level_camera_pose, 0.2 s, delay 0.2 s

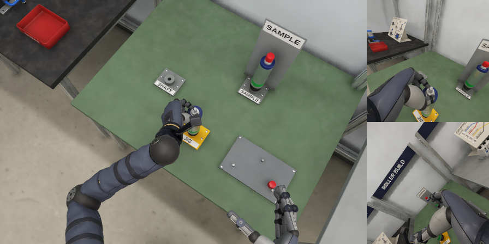R 148 595 45, -43 10 90, 90 13 42, 96, tips 15 -12 123, 21 106 124, 4 106 125, -13 107 122, -28 104 102. L 30 818 334, 58 76 30, 46 0 -89, 7, tips 16 -32 124, 15 -64 125, 7 -44 67, -10 -42 60, -21 -41 54. Camera 1052, 0 94 34, 100 0 0
R537649261457510590590513542096t500500500i500500500m500500500r500500500l500500500 L508705333558576530546500411007t500500500i500500500m500500500r500500500l500500500

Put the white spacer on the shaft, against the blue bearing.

L508705333558576530546500411011t500503500i500497500l501501500
